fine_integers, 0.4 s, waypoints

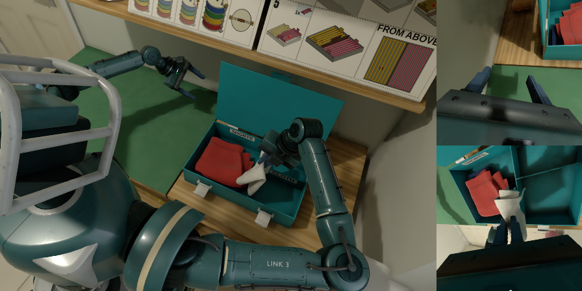R 425 -277 953, -1 37 -93, 1 -93 -37, 8. L 648 86 910, 34 -64 -69, -90 0 -44, 77. Base. Camera -43 -361 1679, 51 26 -82, 46 -89 1
42550,-27683,95257,-27599,-218,115,805,64836,8575,90995,17728,-20860,11460,7724,0,0,0

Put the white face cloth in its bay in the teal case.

42489,-25048,93561,-27048,-225,128,464,64827,8566,90994,17727,-20859,11459,7724,-20,17,2
